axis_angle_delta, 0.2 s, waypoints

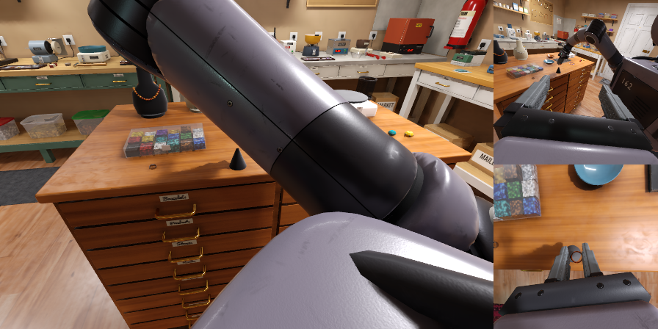R 451 -527 92, 34 -25 -91, -59 -81 0, 26. L 422 118 272, -16 -99 -7, -99 16 -2, 94. Camera 110 -72 369, 49 -68 -55, -81 -59 0

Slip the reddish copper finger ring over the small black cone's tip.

right position: 1.1 1.6 -0.4; rotation: 0.08 -0.11 0.99 3.5; gripper: 0.0
left position: 0.0 0.0 0.0
